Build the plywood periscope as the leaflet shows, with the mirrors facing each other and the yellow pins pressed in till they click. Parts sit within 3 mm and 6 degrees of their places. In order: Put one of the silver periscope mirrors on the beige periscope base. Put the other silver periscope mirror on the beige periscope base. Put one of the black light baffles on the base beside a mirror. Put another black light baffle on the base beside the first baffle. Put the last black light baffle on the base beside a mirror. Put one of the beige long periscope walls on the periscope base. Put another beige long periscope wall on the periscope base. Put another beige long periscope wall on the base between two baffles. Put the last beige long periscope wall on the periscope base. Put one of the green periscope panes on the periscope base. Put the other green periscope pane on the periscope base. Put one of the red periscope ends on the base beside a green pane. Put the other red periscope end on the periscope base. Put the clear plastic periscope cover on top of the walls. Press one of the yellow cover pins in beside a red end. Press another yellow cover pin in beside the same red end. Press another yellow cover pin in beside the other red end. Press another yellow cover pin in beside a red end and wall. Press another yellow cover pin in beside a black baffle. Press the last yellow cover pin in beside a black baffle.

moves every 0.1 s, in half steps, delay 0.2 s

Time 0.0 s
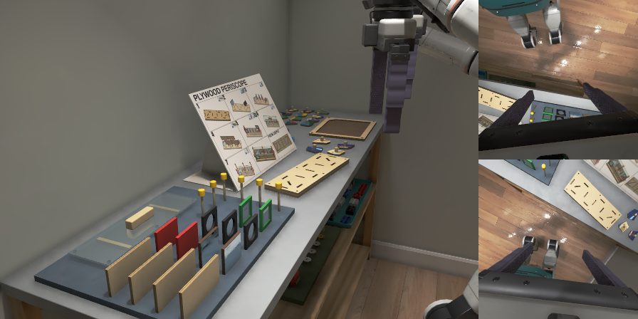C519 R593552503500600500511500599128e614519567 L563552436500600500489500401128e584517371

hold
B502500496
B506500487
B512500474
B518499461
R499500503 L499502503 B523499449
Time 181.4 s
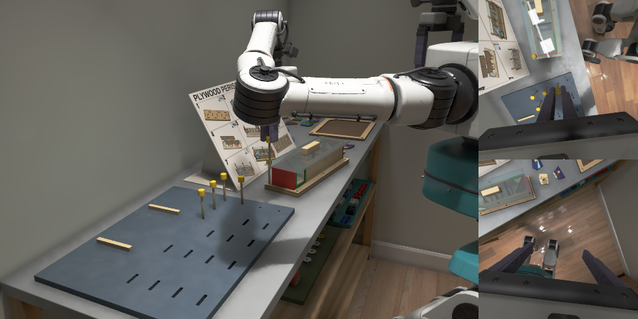C519 R637552555500600500587500549128e701518574 L518578497501600496580497440015e508537428

L563506551
L546514537504500499500
L527520521
L510520507
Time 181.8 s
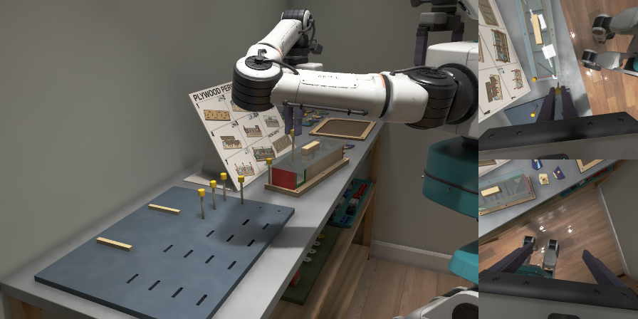C519 R637552555500600500587500549128e701518574 L533578509500600498580499440015e507534443

L502512501
hold
hold
hold
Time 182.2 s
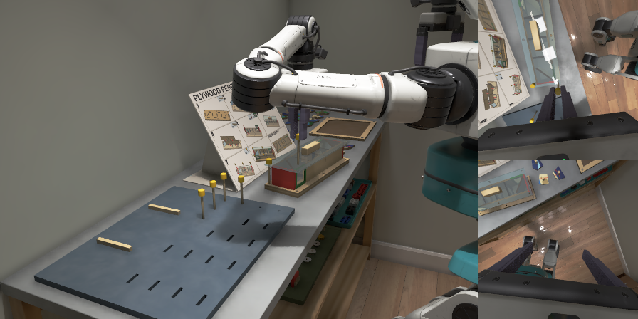C519 R637552555500600500587500549128e701518574 L536582511500600499580500440015e506535446

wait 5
L500512500e501494496
L500524500e500500492
L500532500
L500538500
L501550502
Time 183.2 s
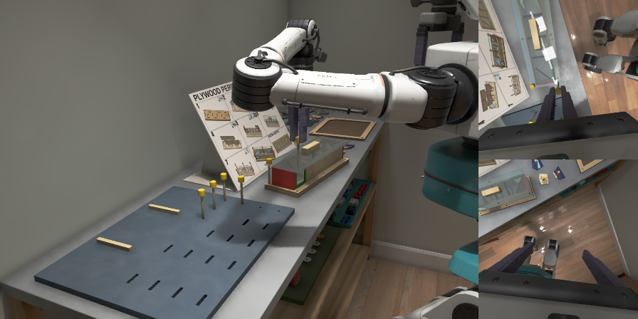C519 R637552555500600500587500549128e701518574 L535584511500600499580500440015e506535445

L500558500
L500554500
L500542500502500501500
L500530500
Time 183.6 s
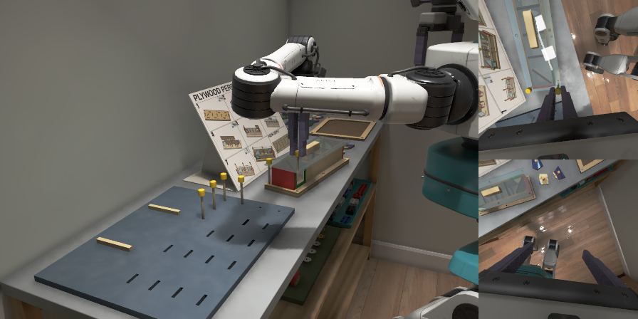C519 R637552555500600500587500549128e701518574 L535595511500600499580499440015e506539444

L500522500
L500520500
L500522500
hold
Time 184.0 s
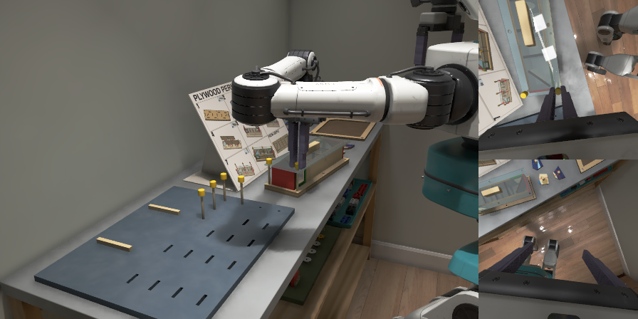C519 R637552555500600500587500549128e701518574 L535602511500600500580500440015e506541443

hold
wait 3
L498502501
L498494501
hold
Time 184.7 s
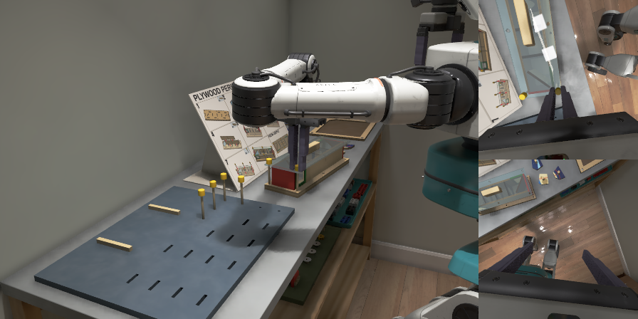C519 R637552555500600500587500549128e701518574 L536603511499600500580501440015e506542442

L500494500
hold
hold
hold
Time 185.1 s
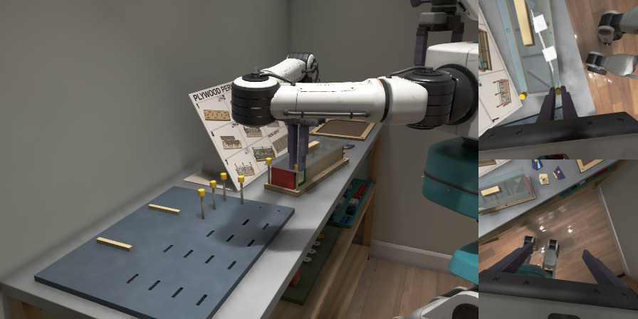C519 R637552555500600500587500549128e701518574 L535603511500600500580500440015e506542442

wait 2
L500500500
L500504500
hold
L500502500500500500515
L500502500500500500513
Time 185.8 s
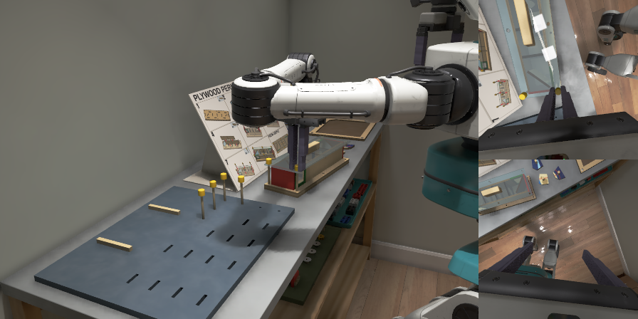C519 R637552555500600500587500549128e701518574 L535603511500600500580500440015e506542442

hold
hold
hold
hold
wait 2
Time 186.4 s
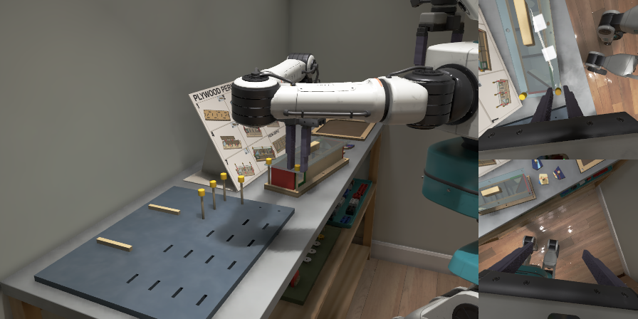C519 R637552555500600500587500549128e701518574 L535603511500600500580500440028e506542442

L500474500
L495454497
L464458483
L428474467
L406488456
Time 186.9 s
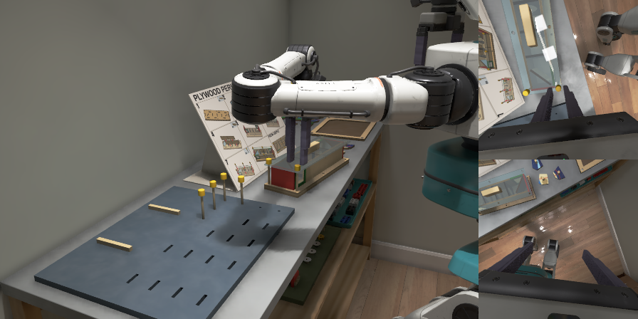C519 R637552555500600500587500549128e701518574 L534597511499600500580501440028e506541442

L401496454
L406500456
L414502461
L428502469498500501500
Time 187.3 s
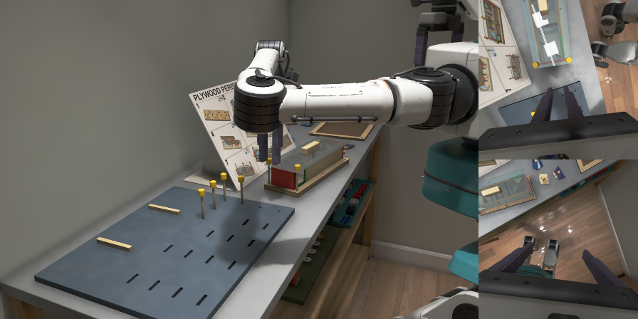C519 R637552555500600500587500549128e701518574 L514595502500600501580500440028e507541429

L443504475
L465510485
L485516492
L495512497
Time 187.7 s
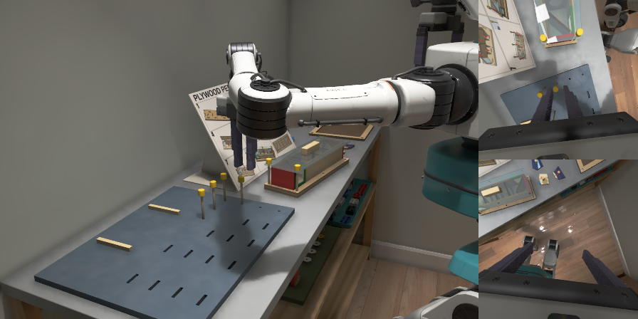C519 R637552555500600500587500549128e701518574 L500595495501600500580499440028e509542423

hold
hold
hold
hold
L499510504496500499500
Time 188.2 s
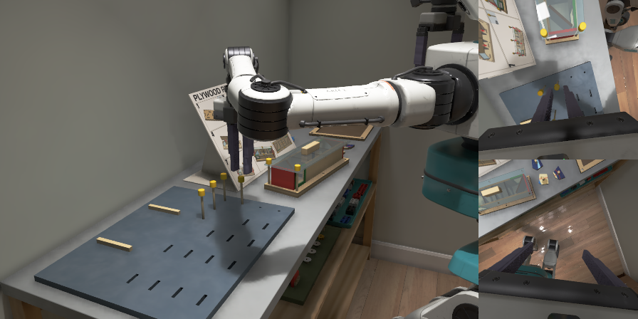C519 R637552555500600500587500549128e701518574 L498597495500600500580500440028e509542422

L498522509491500496500e497498524
L498530507e497496520
L499530502496500499500
L499518498
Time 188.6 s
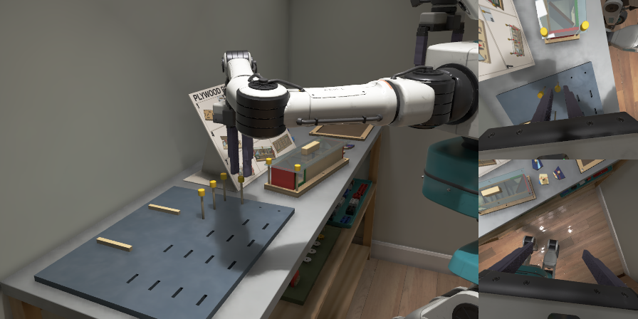C519 R637552555500600500587500549128e701518574 L498600496502600496580496440028e508542424

hold
hold
L501500502502500499472
hold
L500500500500500500500
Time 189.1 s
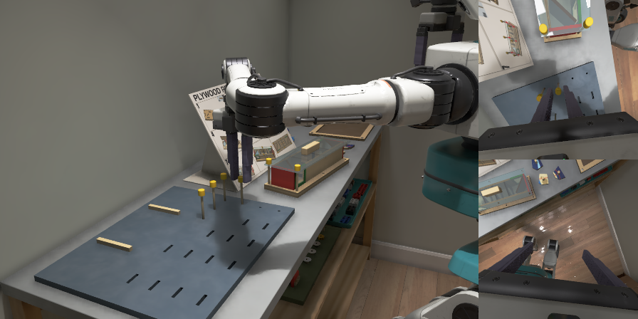C519 R637552555500600500587500549128e701518574 L498604496502600494580495440028e508542426

hold
hold
hold
hold
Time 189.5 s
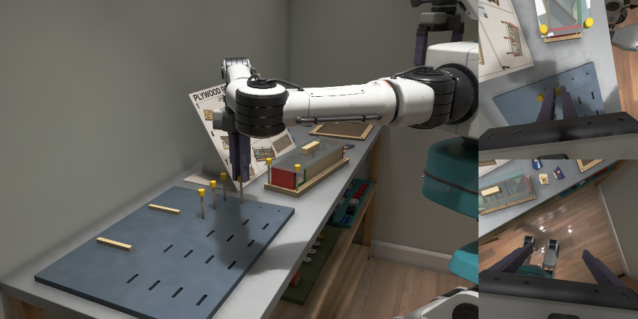C519 R637552555500600500587500549128e701518574 L498604496502600495580495440015e508542425

hold
L500478500
L501454502
L501432502
L501420502
L507416508
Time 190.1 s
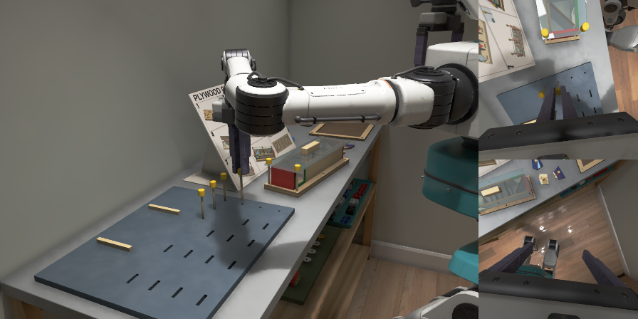C519 R637552555500600500587500549128e701518574 L498599496502600495580496440015e508541426

L514422521
L534446546
L552472570
L560492585501500502500e498478573
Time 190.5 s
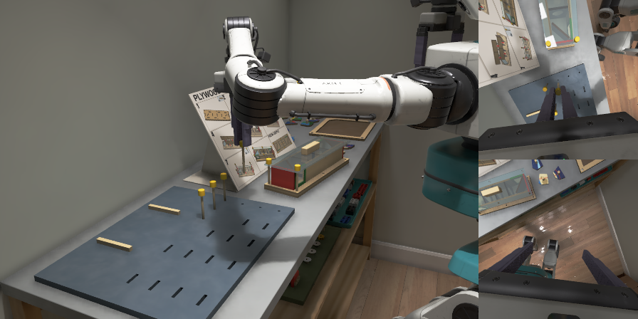C519 R637552555500600500587500549128e701518574 L501580500502600495580496440015e507538431

L563498588504500501500e504470570
L563500588e508476577
L563500588e512482578
L563502588
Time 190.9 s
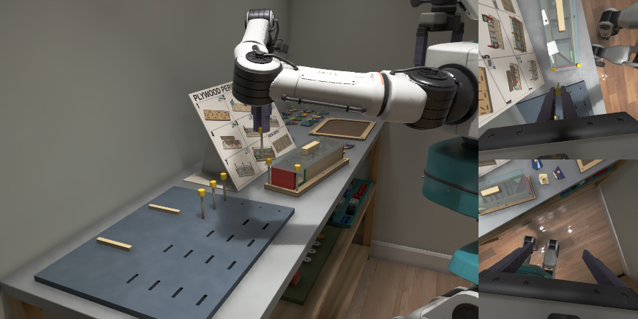C519 R637552555500600500587500549128e701518574 L512578515501600495580496440015e507533447

L563500588502500501500
L565500587504500501500
L563500588
L562500586
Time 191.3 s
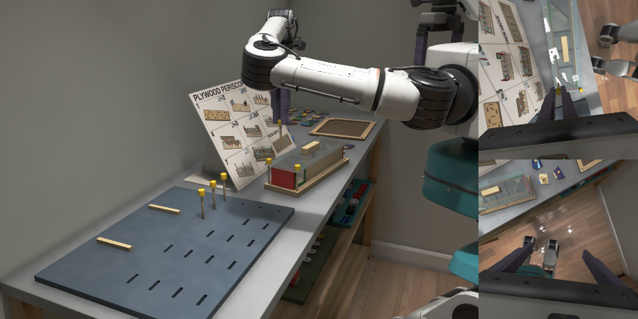C519 R637552555500600500587500549128e701518574 L528578537501600496580497440015e511529466

L563502588
L563502588504500501500
L562500586
L562500586504500501500
